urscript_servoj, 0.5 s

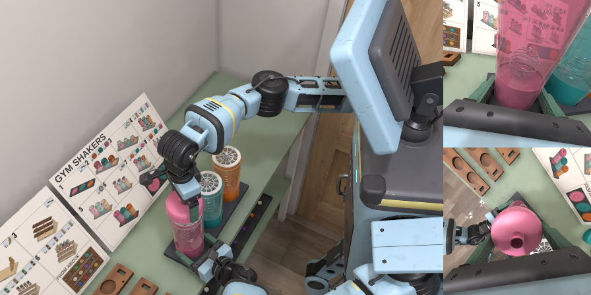R joints 103 -9 -88 53 -86 94 -160, 498 88 242, 0 0 -100, 68 -74 0, 95. L joints 73 38 -117 102 -49 -48 -55, 492 90 32, 83 -52 -22, -53 -85 0, 82. Torso joints 515. Base. Camera 281 651 1106, 14 -66 -74, -98 -20 0
servoj([1.8051, -0.1579, -1.5424, 0.9249, -1.5033, 1.6352, -2.7991]) # right
rq_move(35) # right
servoj([1.2713, 0.6598, -2.0457, 1.7782, -0.8486, -0.8426, -0.9595]) # left
rq_move(64) # left
set_torso([0.515])
set_base([0.000, 0.000, 0.0000])

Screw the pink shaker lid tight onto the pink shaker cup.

servoj([1.7813, -0.1451, -1.5529, 0.9520, -1.5175, 1.6154, -2.9423]) # right
rq_move(58) # right
servoj([1.2709, 0.6597, -2.0454, 1.7776, -0.8498, -0.8425, -0.9584]) # left
rq_move(88) # left
set_base([0.000, 0.000, 0.0003])
